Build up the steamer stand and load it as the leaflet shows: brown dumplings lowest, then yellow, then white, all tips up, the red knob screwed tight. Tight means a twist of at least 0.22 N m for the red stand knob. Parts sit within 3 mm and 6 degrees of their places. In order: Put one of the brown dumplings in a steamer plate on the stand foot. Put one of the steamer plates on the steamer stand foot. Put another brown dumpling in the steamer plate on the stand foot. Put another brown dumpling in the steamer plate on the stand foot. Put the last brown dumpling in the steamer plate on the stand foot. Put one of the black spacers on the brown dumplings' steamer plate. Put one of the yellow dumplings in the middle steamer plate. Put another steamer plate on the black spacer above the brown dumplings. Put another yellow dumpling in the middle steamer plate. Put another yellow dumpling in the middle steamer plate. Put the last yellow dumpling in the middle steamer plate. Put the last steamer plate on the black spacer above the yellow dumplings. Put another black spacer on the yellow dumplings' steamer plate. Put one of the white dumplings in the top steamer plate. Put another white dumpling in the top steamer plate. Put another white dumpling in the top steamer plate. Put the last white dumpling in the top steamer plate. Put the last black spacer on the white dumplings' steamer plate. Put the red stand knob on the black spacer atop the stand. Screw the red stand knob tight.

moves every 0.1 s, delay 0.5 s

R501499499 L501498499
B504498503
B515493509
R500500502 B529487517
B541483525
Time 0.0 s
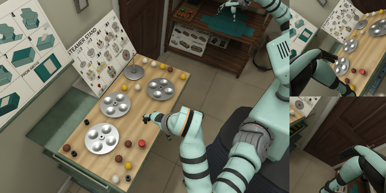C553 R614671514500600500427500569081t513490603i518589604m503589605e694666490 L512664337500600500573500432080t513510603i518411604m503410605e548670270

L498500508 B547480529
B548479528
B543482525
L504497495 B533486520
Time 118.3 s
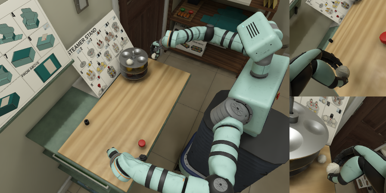C553 R515708480487599494461500592027t512520604i520559605m505560605e592686500 L472714330500600500564500423027t513480604i520441605m505441605e555665287

R477494476500502501500 L506477547
R485502483 L506478548
R493507490 L507478549
R498505497501500501500 L507479550
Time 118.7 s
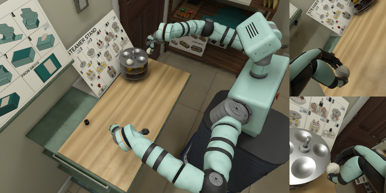C553 R506692471488599495467501595027t512520604i520559605m505560605e583670490 L474703350500600500564500423027t513480604i520441605m505441605e549661290

R501501500 L507481550
R502499500500500501500 L506485547
L506488542
L505492533
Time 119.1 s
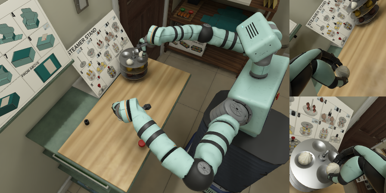C553 R497691462488599495470501595027t512520604i520559605m505560605e577666472 L476694371500600500564499423027t513480604i520441605m505441605e540656297

L504495523
L503497512
hold
hold
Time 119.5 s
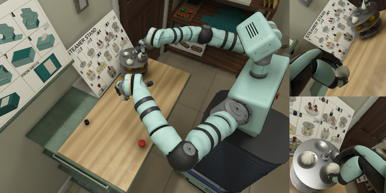C553 R496692461487599496470500595027t512520604i520559605m505560605e576667471 L478687392500600499564499423027t513480604i520441605m505441605e529651308

hold
hold
hold
R504499501
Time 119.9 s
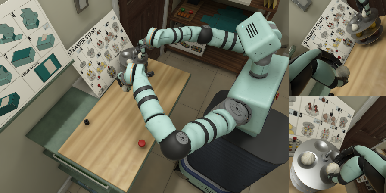C553 R496692461487599496470500595027t512520604i520559605m505560605e576667471 L479686401500600500564500423027t513480604i520441605m505441605e524648316

hold
hold
hold
R502504500
R502509499
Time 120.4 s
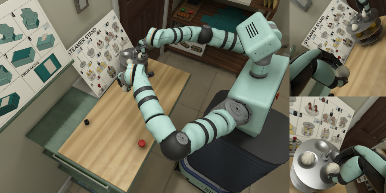C553 R496692461487599496470500595027t512520604i520559605m505560605e576667471 L479686401500600500564500423027t513480604i520441605m505441605e524648315

R502510499
R503508500t501507499i499496500m500496499
R503505500t500502500i500499500m500499500
Rt500499500i500501500m500501500
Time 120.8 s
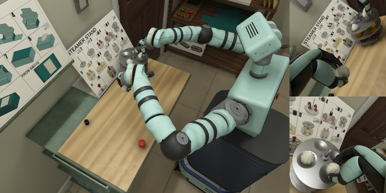C553 R497692461487599496470500595027t512520604i520559605m505560605e576667471 L479686401500600500564500423027t513480604i520441605m505441605e524648315

R502499500t500499500
Rt500498500i500502500m500502500
Rt500498500i500503500m500503500
R503497501t500494500i500506500m500506500 L502498502
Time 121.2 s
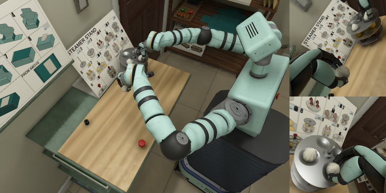C553 R496697461487599496470500595027t512520604i520559605m505560605e576670472 L479686401500600500564500423027t513480604i520441605m505441605e524648315

R504490505t500494500i500506500m500506500 L501498510
R504483510500499500500 L500498520500501500500e491493518
R506481519500494499500 L500498531500502500500e488490527
R508483527501489498500t501498500i500502500 L500497540
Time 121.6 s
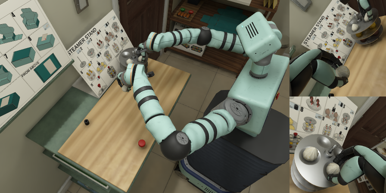C553 R496698461487599496470500595030t512518604i520560605m505561605e576670472 L479686401500600500564500423027t513480604i520441605m505441605e524648315

R508489531501486498500t501496500i500504500m500503500 L499498547500502501500
R507496530501484497500 L499498550500503501500
R507504527502483497500 L499499550501503500500
R507510523502483498500 L499499549501504500500
